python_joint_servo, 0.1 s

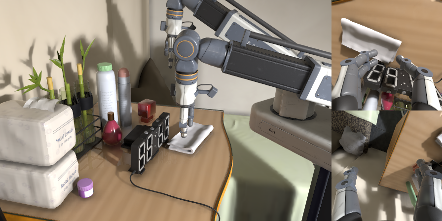R joints 57 120 77 0 -114 -124, 301 -554 185, 6 -8 -99, 39 92 -6, 126, tips 0 -75 146, 12 74 147, -12 74 147. L joints -43 103 171 6 -103 -89, 453 -242 71, -8 -8 -99, 68 72 -11, 39, tips 0 29 146, 12 -28 147, -12 -28 147. Torso joints 673. Camera 929 377 476, -50 -76 -41, -84 55 1
right.servo_j([0.992, 2.089, 0.077, 0.001, -1.986, -2.166])
right.gripper.move(0.126)
right.move_thumb(0.000, -0.075, 0.146)
right.move_index(0.012, 0.074, 0.147)
right.move_middle(-0.012, 0.074, 0.147)
left.servo_j([-0.751, 1.797, 0.171, 0.111, -1.798, -1.552])
left.gripper.move(0.039)
left.move_thumb(0.000, 0.029, 0.146)
left.move_index(0.012, -0.028, 0.147)
left.move_middle(-0.012, -0.028, 0.147)
torso.move(0.673)

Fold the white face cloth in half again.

left.servo_j([-0.726, 1.778, 0.176, 0.125, -1.805, -1.784])
left.gripper.move(0.040)
left.move_middle(-0.012, -0.027, 0.146)
